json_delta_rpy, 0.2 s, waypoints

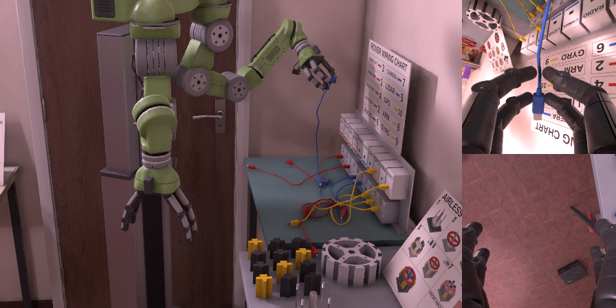R 297 -617 297, 0 0 -100, 100 7 0, 126, tips 18 -74 147, 18 74 147, -18 74 147, -18 -74 147. L 452 363 403, 68 -41 -61, 43 89 -13, 5, tips 18 11 146, 18 -10 146, -18 -14 148, -18 14 148. Base. Camera 847 -1629 918, -33 87 -37, 93 36 1

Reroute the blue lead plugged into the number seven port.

{"right": {"position": {"x": 0.1, "y": 0.2, "z": 0.0}, "rotation": {"roll": 0.0, "pitch": -0.1, "yaw": 0.0}}, "left": {"position": {"x": 1.9, "y": -7.8, "z": -29.7}, "rotation": {"roll": -0.5, "pitch": 9.4, "yaw": 1.3}, "grip": 0.05, "thumb": {"thumb_x": -0.2, "thumb_y": -0.8, "thumb_z": 0.1}, "index": {"index_x": 0.0, "index_y": -0.3, "index_z": -0.2}, "middle": {"middle_x": 0.0, "middle_y": 7.5, "middle_z": -2.5}, "ring": {"ring_x": 0.0, "ring_y": -7.5, "ring_z": -2.5}}}
